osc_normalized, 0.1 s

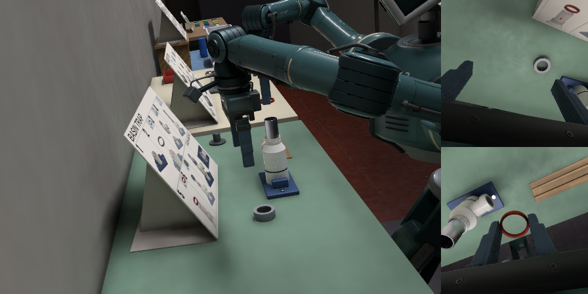R 336 -272 203, 0 -1 -100, -25 -97 1, 38. L 462 92 206, 0 0 -100, 0 -100 0, 110. Base. Camera 580 1056 569, -7 -94 -34, -98 13 -15

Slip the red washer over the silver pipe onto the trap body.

[0.023, 0.148, 0.006, 0.000, 0.000, 0.000, 0.47, 0.000, 0.000, 0.000, 0.000, 0.000, 0.000, -1.00, 0.000, 0.000, 0.000]
